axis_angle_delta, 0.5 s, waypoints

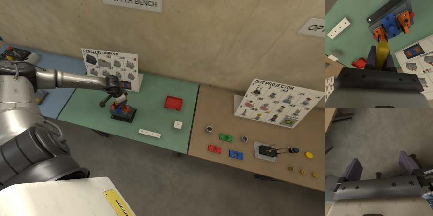R 368 -455 409, 0 0 -100, 0 -100 0, 94. L 307 498 222, 0 -1 -100, 20 98 -1, 17. Base. Head 45 64. Camera 204 44 941, 31 31 -90, 71 -71 0

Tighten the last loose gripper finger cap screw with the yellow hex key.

right position: 0.0 0.0 0.0
left position: -0.1 0.2 -0.5; rotation: 0.01 -0.01 -1.00 57.0; gripper: 0.8
